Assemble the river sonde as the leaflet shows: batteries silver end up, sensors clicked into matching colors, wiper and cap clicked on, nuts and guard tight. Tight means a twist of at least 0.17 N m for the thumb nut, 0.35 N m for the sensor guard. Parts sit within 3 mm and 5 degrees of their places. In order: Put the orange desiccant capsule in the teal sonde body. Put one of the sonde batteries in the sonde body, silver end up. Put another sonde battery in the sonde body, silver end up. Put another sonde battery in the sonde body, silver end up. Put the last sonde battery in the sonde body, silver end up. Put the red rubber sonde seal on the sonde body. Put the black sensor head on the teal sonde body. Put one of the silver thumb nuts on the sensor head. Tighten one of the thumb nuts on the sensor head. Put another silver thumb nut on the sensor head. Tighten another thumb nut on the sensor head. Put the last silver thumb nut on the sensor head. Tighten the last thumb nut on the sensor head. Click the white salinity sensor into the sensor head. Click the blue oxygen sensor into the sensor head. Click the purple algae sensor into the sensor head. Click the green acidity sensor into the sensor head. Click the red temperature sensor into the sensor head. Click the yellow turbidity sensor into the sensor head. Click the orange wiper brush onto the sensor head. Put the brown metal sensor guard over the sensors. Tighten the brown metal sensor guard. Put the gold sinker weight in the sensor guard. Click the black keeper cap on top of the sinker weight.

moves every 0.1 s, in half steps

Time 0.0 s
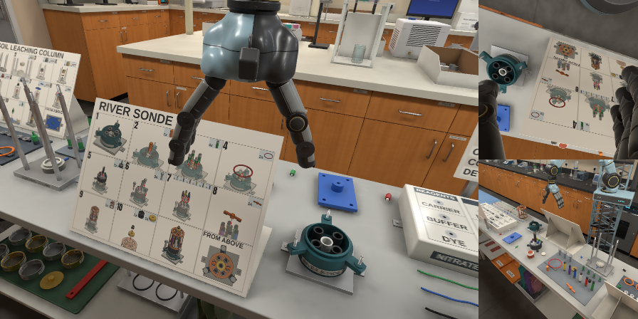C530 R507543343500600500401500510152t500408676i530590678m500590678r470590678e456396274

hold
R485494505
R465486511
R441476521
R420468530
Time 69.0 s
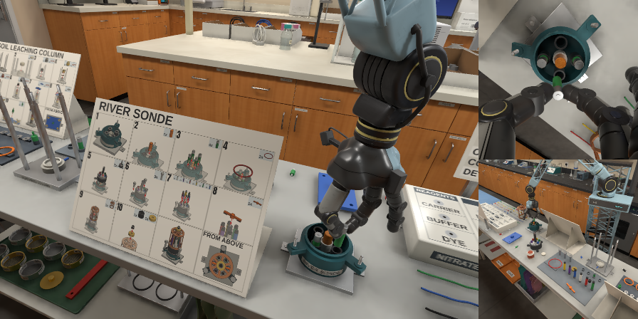C530 R556584348500600500591500540008t500483675i530594677m500514678r470594676e487424324

R500506500502500496500
R502510501503500497500
R502510501504500495500
R502510501
R500510500
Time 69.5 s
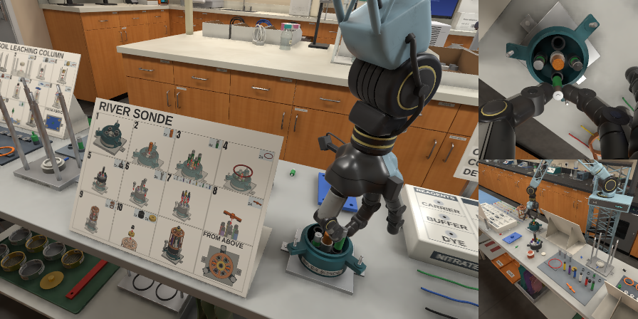C530 R557586349503600502591496540008t500483675i530594677m500514678r470594676e488425323

R500510500501500498500
R500510500
R500510500
R500510500
R500510500
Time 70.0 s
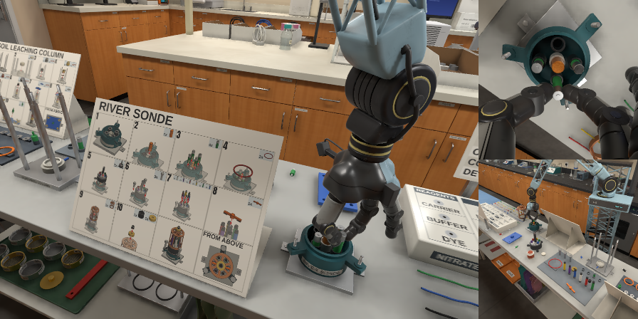C530 R557589349504600502591496540008t500483675i530594677m500514678r470594676e489426324

R500508500
R498510499
R500510500
R500510500
R500510500
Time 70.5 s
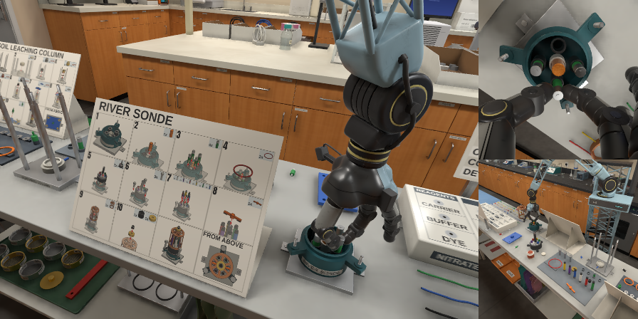C530 R557592349504600502591496540008t500483675i530594677m500514678r470594676e491428324

R500510500
R500510500
R500510500
R498510499
R500506500
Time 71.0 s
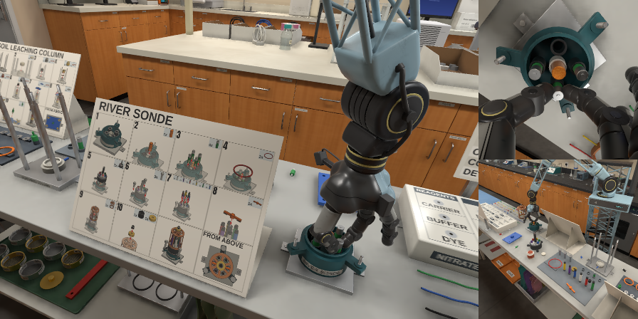C530 R557594349504600502591495540008t500483675i530594677m500514678r470594676e492430325

R500498500
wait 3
R500500500
hold
Rt500506498m500489496
Rt500501500m500498500
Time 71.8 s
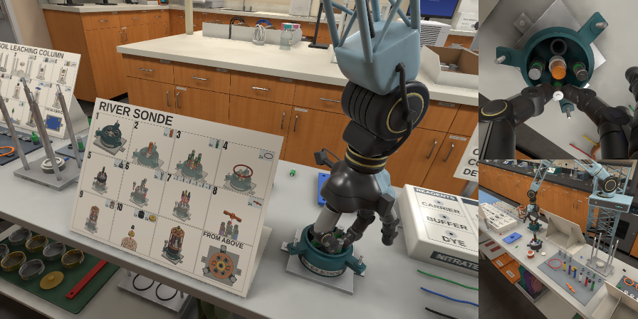C530 R557594349504600502591495540009t500482675i530594677m500514678r470594676e492430325

Rt500499500m500501500
hold
Rt500499499m500500499
Rt500498500m500501500
Rt500495500m500504500
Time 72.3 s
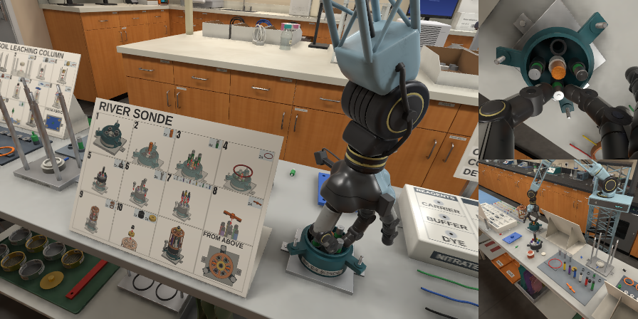C530 R557594349504600502591495540013t500481675i530594677m500517678r470594676e492430325

Rt500494500
hold
Rt500494501
R499488497499500502500
R499456497495500507500
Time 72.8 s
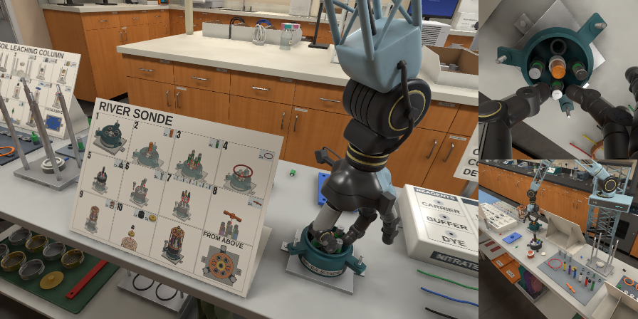C530 R557593349504600502591496540019t500478674i530594677m500520678r470594676e491429325

R498440499494500508500i500502499r500502499
R498458504t500501501i500516491m500501500r500515492
Ri500519489r500520489
Ri500519488m500501500r500520488
Ri500516489r500516489
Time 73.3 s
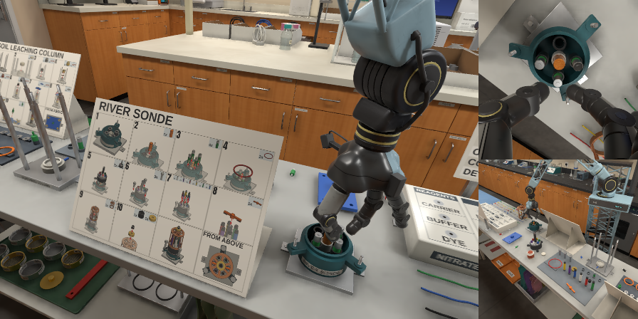C530 R557585349500600500591500540022t500476676i530615665m500521678r470616664e488426325

R501494507i500511492r500510492
R510484524500502500500i500507494r500506495
R518470546500504500500r500503497
R524456566500506500500i500502498
R525446580500506500500i500504496
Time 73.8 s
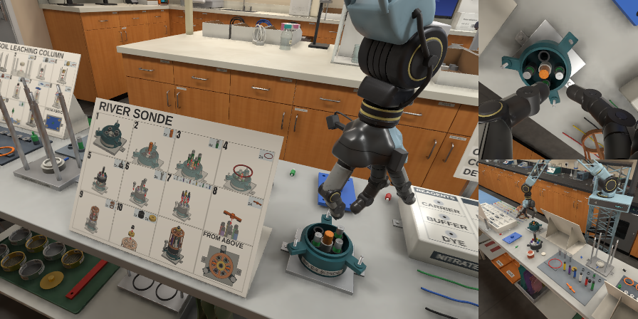C530 R561578359500600500593500537022t500476676i530622660m500521678r470621660e486426328

R527444587500506500500r500504496
R518446592500506500500r500503497
R500450593500508500500
R477456592500510500500i500503497
R449468587501512498500r500503497
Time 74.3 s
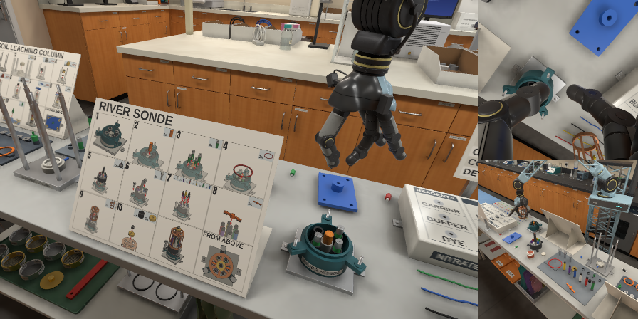C530 R561565383500600500595501530022t500476676i530622660m500521678r470620661e480426338

R428480580501512498500
R414488572500510500500i500503497r500503497
R408494566500510500500r500503497
R405496562500510500500r500503497
R404494564500510500500i500503497r500503497
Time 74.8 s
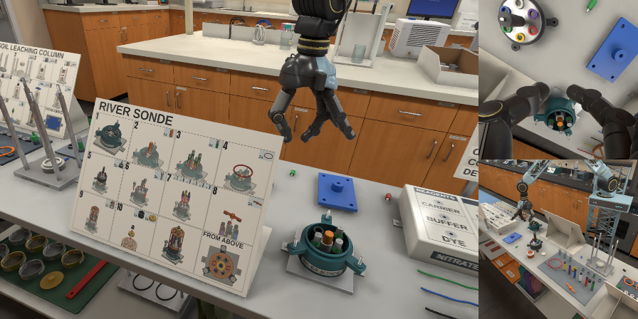C530 R538563401500600500598500521022t500476676i530621661m500521678r470617664e466421348

R406496565499510502500
R406496565499510502500
R406498565500512500500i500503497
R405498562500512500500r500506495
R402502559500510500500i500503497
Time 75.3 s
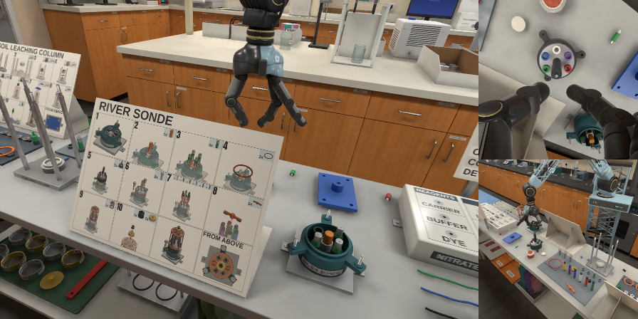C530 R515562417500600500599500511022t500476676i530619662m500521678r470616664e450418356

R402502554500510500500i500506495
R399504551500512500500r500505496
R398504548500512500500i500505496r500505496
R396506546499510502500i500503497r500505496
R395508543501512503500r500504496
